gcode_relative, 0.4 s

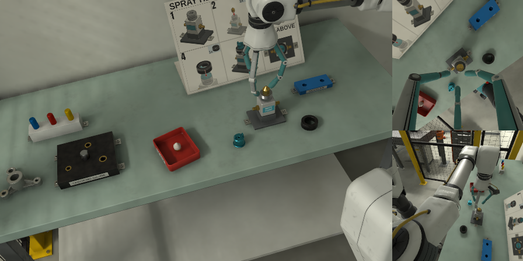R 578 -84 997, 0 0 -100, -99 -12 0, 43, tips 0 -28 199, 24 14 199, -24 14 200. Base. Camera -157 396 1769, 64 -24 -73, -45 -88 -12

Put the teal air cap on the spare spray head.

G91 G1 X-24.8 Y67.7 Z-46.7 A0.0 B0.0 C0.0 S45.5
